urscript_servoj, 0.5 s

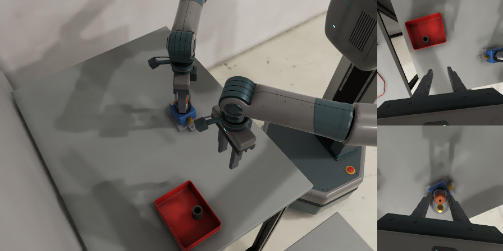R joints 91 18 -89 73 -89 92 -96, 711 -79 85, 0 0 -100, -48 -88 0, 54. L joints 107 30 -103 76 -75 90 46, 711 214 179, -1 0 -100, 3 -100 0, 48. Torso joints 671. Camera 1019 607 1041, -24 -51 -82, -90 44 0
servoj([1.5965, 0.3063, -1.5580, 1.2754, -1.5563, 1.5991, -1.6719]) # right
rq_move(147) # right
servoj([1.8710, 0.5193, -1.7973, 1.3194, -1.3010, 1.5671, 0.8034]) # left
rq_move(160) # left
set_torso([0.671])

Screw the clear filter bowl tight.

servoj([1.6250, 0.3087, -1.5972, 1.2747, -1.5167, 1.5753, -0.5010]) # right
rq_move(169) # right
servoj([1.8769, 0.5176, -1.7952, 1.3152, -1.2972, 1.5743, 0.8015]) # left
set_torso([0.667])
